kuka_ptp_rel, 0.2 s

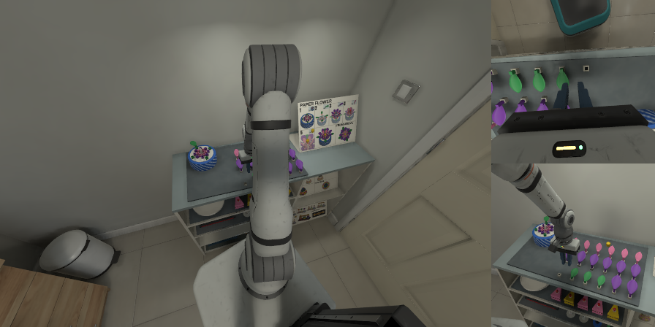R joints 26 25 123 -1 36 -12, 438 -190 98, -5 1 -100, 23 97 0, 18. Torso joints 513. Camera -9 109 724, 58 -35 -73, -51 -86 0

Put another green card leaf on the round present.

PTP_REL {A1 3.32, A2 2.08, A3 2.99, A4 0.44, A5 -5.31, A6 -1.60}
